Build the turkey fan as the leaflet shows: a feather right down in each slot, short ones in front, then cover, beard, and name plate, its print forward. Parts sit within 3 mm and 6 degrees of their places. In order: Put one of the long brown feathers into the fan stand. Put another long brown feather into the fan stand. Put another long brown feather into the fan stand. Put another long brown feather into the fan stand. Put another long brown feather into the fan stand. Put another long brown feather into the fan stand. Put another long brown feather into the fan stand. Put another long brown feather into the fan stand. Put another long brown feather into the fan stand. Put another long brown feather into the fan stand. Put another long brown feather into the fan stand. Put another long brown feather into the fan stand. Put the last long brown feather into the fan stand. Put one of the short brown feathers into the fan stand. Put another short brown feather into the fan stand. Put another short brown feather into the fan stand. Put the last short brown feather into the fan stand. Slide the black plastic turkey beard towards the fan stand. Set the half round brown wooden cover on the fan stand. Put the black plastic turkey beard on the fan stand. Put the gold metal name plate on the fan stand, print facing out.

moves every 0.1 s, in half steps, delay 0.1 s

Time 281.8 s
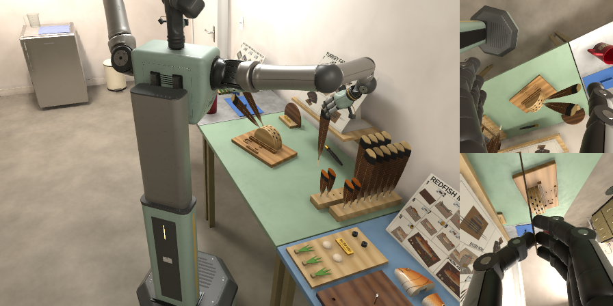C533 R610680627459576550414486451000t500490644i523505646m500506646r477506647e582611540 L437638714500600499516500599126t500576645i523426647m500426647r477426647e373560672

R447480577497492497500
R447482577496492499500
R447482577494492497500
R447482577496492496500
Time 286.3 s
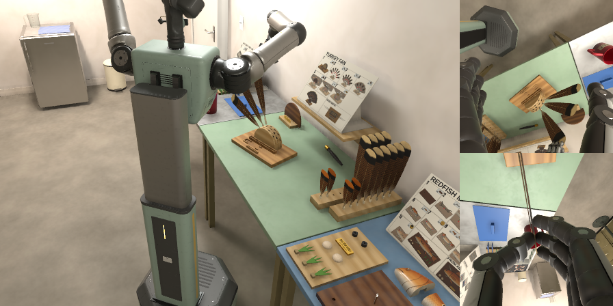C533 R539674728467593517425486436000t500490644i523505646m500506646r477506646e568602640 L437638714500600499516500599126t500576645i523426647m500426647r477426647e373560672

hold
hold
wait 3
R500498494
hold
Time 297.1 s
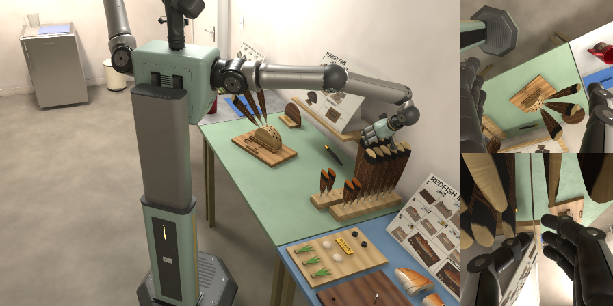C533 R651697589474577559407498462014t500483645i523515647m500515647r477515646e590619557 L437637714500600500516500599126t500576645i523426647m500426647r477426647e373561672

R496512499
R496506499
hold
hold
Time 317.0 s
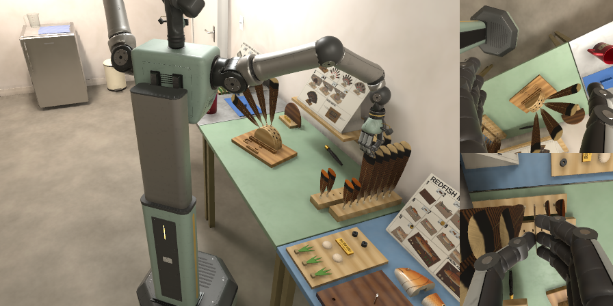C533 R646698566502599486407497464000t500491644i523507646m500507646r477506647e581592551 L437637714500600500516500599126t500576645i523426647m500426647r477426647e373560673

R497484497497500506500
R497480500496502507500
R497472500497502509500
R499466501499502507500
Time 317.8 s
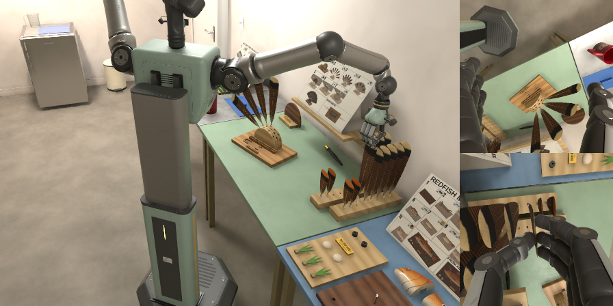C533 R645687569494598483407489466000t500491644i523507646m500507646r477506647e582588558 L437637714500600500516500599126t500576645i523426647m500426647r477426647e373560673

R464488566e496480524
R461490574
R459490580
R457486584e498478537
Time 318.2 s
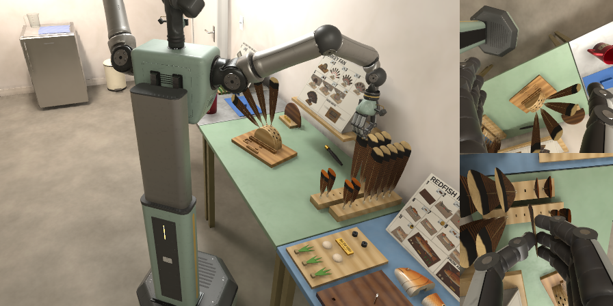C533 R638685582494598483407489466000t500491644i523507646m500507646r477506647e581585561 L437638714500600500516500599126t500576645i523426647m500426647r477426647e373560672

R457486581
R455486581501498501500
R455486581504496501500
R453484580504496501500
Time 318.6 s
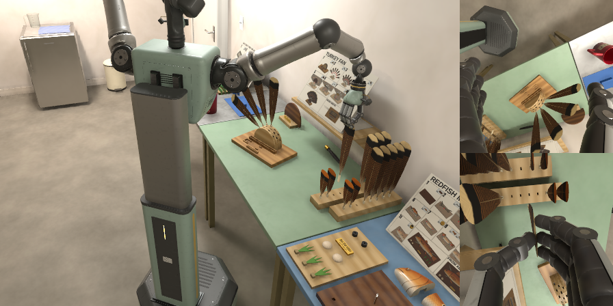C533 R629682603494598483407488465000t500491644i523507646m500507646r477506647e581581569 L437638714500600500516500599126t500576645i523426647m500426647r477426647e373560672

R453482577506494503500
R452480576507492504500
R449480576507492504500
R449480576507490504500
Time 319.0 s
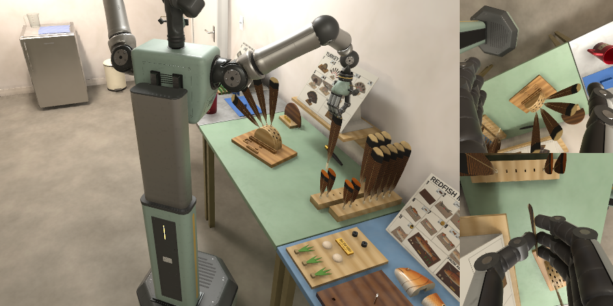C533 R620679618493599486409488461000t500491644i523507646m500507646r477506647e581580573 L437637714500600500516500599126t500576645i523426647m500426647r477426647e373560672

R449480573509488506500
R447480574509488506500
R446482576509490506500
R447482574509490506500
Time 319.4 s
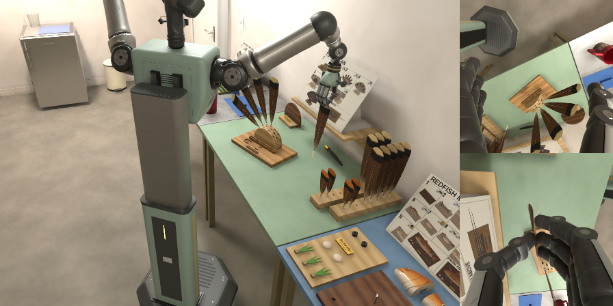C533 R609676635491599490413487453000t500491644i523507646m500507646r477506647e580578579 L437637714500600500516500599126t500576645i523426647m500426647r477426647e373560672

R446480576510488504500
R447480574510488504500
R449478570509488506500
R452480570509490506500
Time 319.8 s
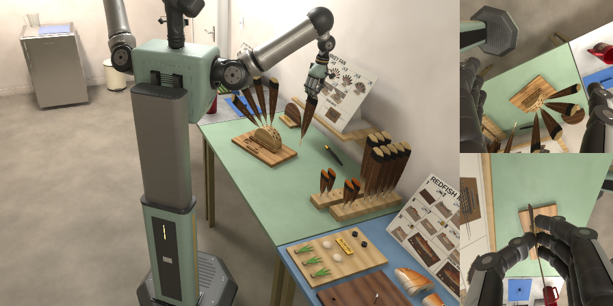C533 R599672651489599495418488445000t500491644i523507646m500507646r477506647e579576587 L437637714500600500516500599126t500576645i523426647m500426647r477426647e373560672

R453484566510490507500
R458492557510492507500
R465500544511494508500
R474508533514498508500
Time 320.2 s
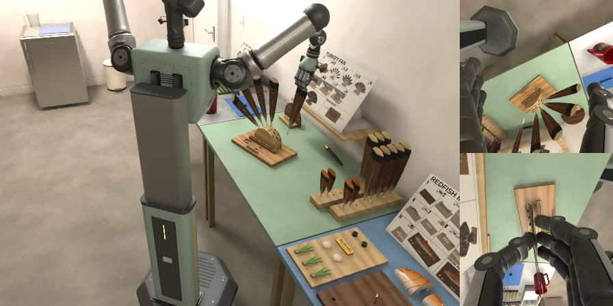C533 R589669666484599500422488438000t500491644i523507646m500507646r477506647e577575595 L437638714500600500516500599126t500576645i523426647m500426647r477426647e373560672

R479514522514500508500
R485512513511500508500
R489508509507500507500
R492506506506500506500
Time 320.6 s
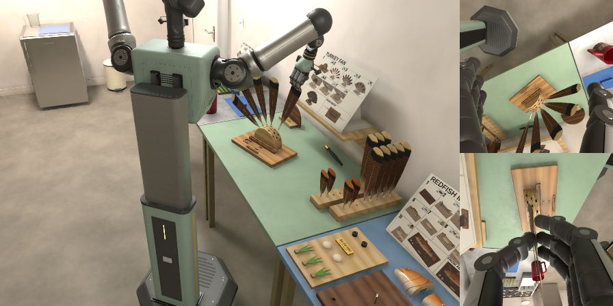C533 R584672673477597509424488436000t500491644i523507646m500507646r477506647e581580593 L437637714500600500516500599126t500576645i523426647m500426647r477426647e373560672

hold
R494498500
R496498499501500499500
hold
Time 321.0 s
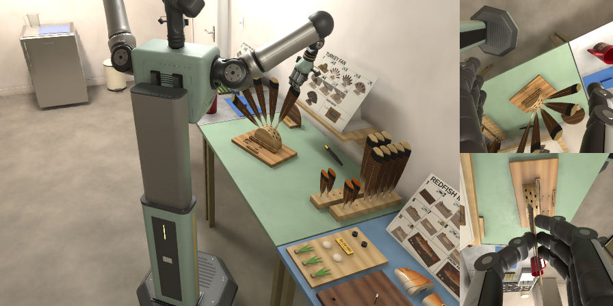C533 R583673674476596511424488436000t500491644i523507646m500507646r477506647e581581592 L437638714500600499516500599126t500576645i523426647m500426647r477426647e373560672

hold
hold
R496500499
R494502497
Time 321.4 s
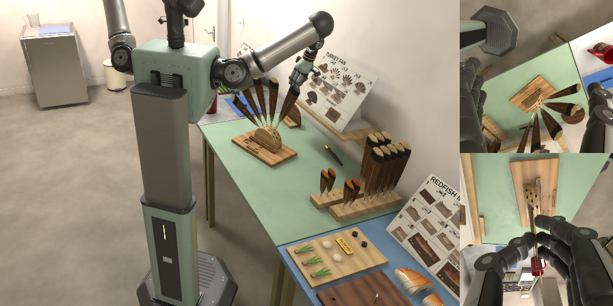C533 R583673673476596512424489436000t500491644i523507646m500507646r477506647e582581592 L437637714500600500516500599126t500576645i523426647m500426647r477426647e373560672

R494502497
R494502497
R494506497t500506498
R496506499
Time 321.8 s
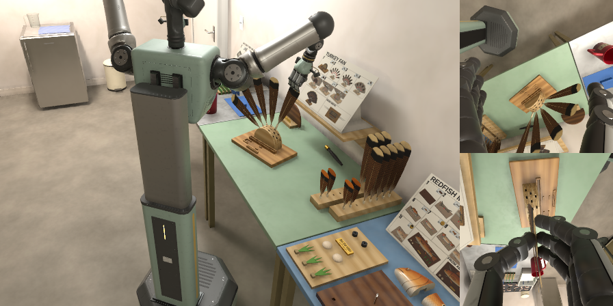C533 R583674673476596512424489436000t500491644i523507646m500507646r477506647e582582592 L437637714500600500516500599126t500576645i523426647m500426647r477426647e373560672

R494506500
R496506501
R494506500
R497498497
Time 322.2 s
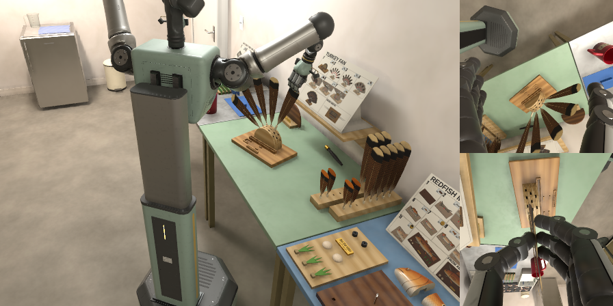C533 R583675674476596512424489436000t500491644i523507646m500507646r477506647e582582593 L437637714500600500516500599126t500576645i523426647m500426647r477426647e373560672

hold
hold
hold
hold
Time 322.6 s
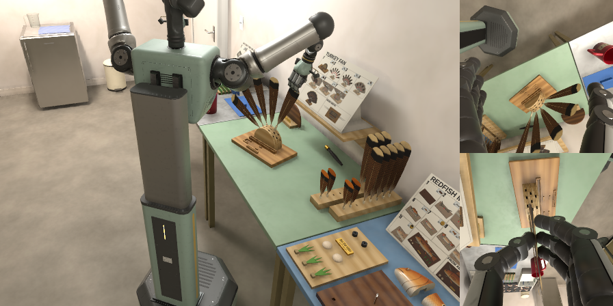C533 R583675674476596512424489436000t500491645i523507646m500507646r477506647e582582593 L437638714500600499516501599126t500576645i523426647m500426647r477426647e373560672

hold
R497496497
R499492496
R500492497
R500494500
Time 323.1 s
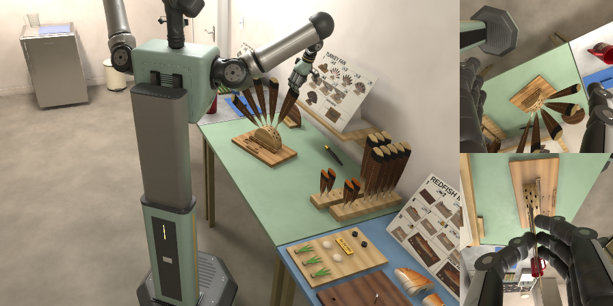C533 R583675673476596512424489436000t500491645i523507646m500507646r477506647e582582592 L437637714500600500516500599126t500576645i523426647m500426647r477426647e373560672

R501496501
hold
R499498499
hold
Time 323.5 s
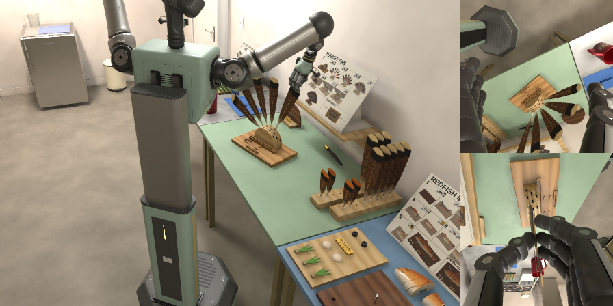C533 R584674674476596511424489436000t500491645i523507646m500507646r477506647e582581593 L437637714500600500516500599126t500576645i523426647m500426647r477426647e373560672

hold
R497498500
R496498501
R494500503
R494504503
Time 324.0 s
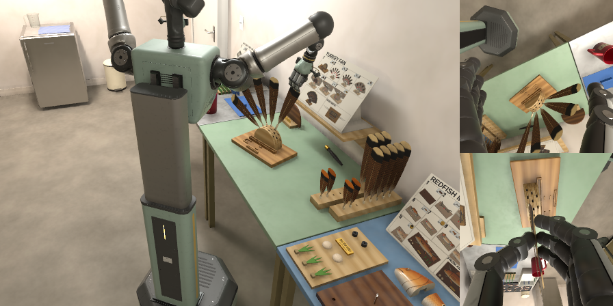C533 R584674674476596512424489436000t500491645i523507646m500507646r477506647e582581593 L437637714500600500516500599126t500576645i523426647m500426647r477426647e373560672

R494506500
R494506500
R494506500
R496506501
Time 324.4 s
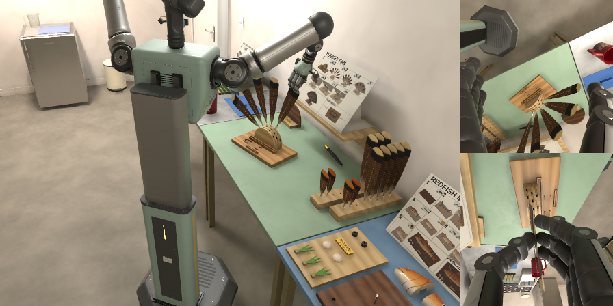C533 R583676675476596511424489436000t500491645i523507646m500507646r477506647e582582594 L437637714500600500516500599126t500576645i523426647m500426647r477426647e373560672

R496504501t500507497m500498499r500494497
R494504500
R494506500
R494506500
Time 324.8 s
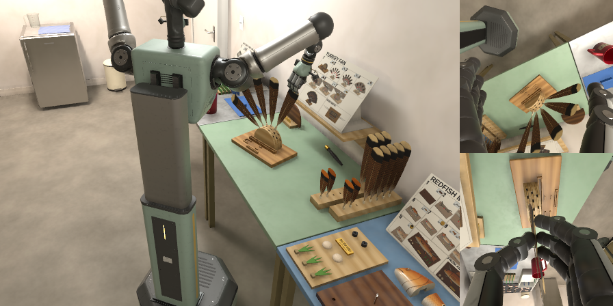C533 R583678676476596511424489436000t500491645i523507646m500507646r477506646e582583595 L437637714500600500516500599126t500576645i523426647m500426647r477426647e373560672

R496506501
R496506501
R496506499
R496506499
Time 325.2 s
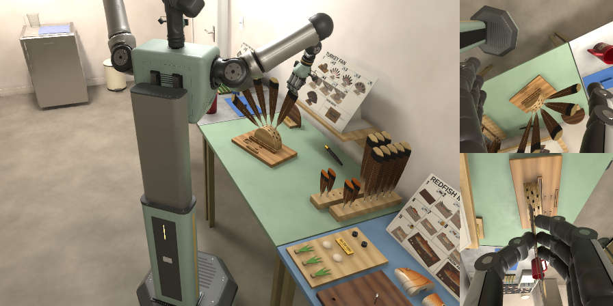C533 R582680676476596511424489436000t500491645i523507646m500507646r477506646e582583596 L437637714500600500516500599126t500576645i523426647m500426647r477426647e373560672

R494506500
R496506501
R494506500
R494506500
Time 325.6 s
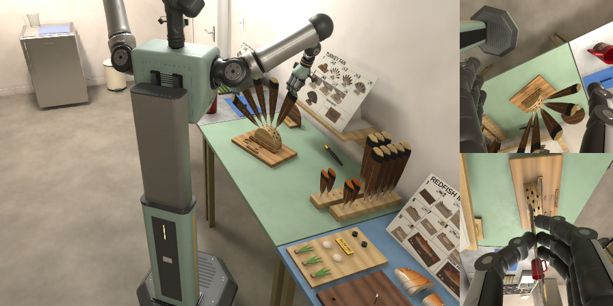C533 R582681677476596511424489436000t500491644i523507646m500507646r477505646e583584596 L437637714500600500516500599126t500576645i523426647m500426647r477426647e373560672

R494506500
R499498499
hold
R499498499
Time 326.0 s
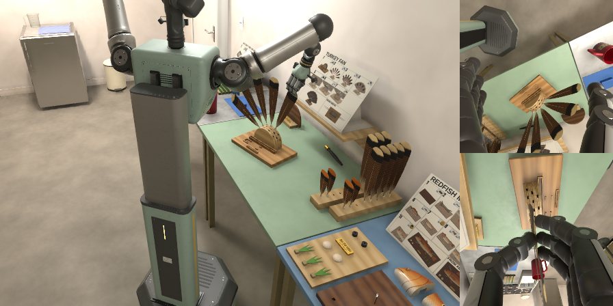C533 R582681677476596512424489436000t500491644i523507646m500507646r477506646e583584597 L437637714500600500516500599126t500576645i523426647m500426647r477426647e373560672

hold
hold
hold
Rt500504499i500497499m500499500r500497499
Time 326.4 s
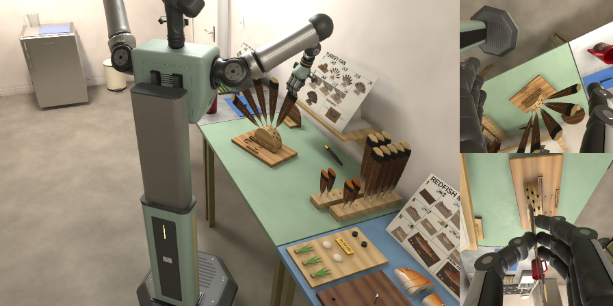C533 R582681677476596511424489436000t500491644i523507646m500507646r477506646e583584596 L437637714500600500516500599126t500576645i523426647m500426647r477426647e373560672

Rt500501500i500499500m500499500r500499500
Rt500499500i500501500m500501500r500501500
hold
Rt500499500i500501500m500501500r500501500
Rt500499500i500501500m500502500r500501500
Rt500495500i500505500m500505500r500504500
Rt500490500i500508500m500508500r500509500
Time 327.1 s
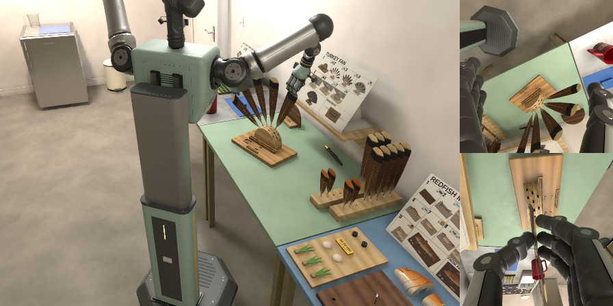C533 R582681677476596511424489436001t500489645i523509647m500508646r477507647e583584596 L437637714500600499516500599126t500576645i523426647m500426647r477426647e373560672

R497498497t500492500i500508500m500508500r500510500
Ri500506500
hold
hold
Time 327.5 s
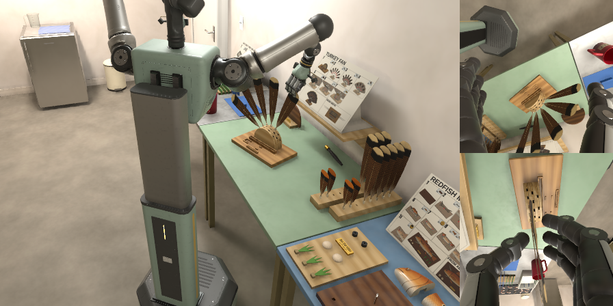C533 R582682677476596512424489436018t500481645i523517647m500517646r477517647e583584596 L437637714500600500516500599126t500576645i523426647m500426647r477426647e373560672

hold
hold
R500488497
R503476494
R510464487
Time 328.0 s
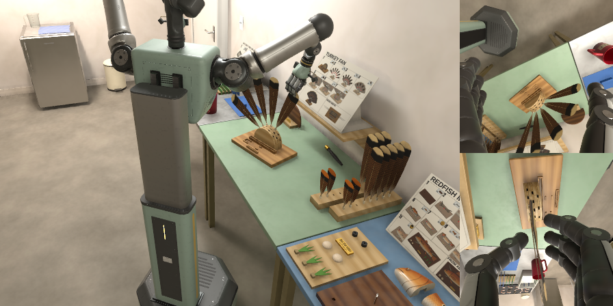C533 R582679676476596512424489436019t500481645i523518647m500518646r477518647e582583596 L437637714500600499516500599126t500576645i523426647m500426647r477426647e373560672

R517458477499502499500
R529470456496504496500
R540486436494504494500
R547496420493506493500
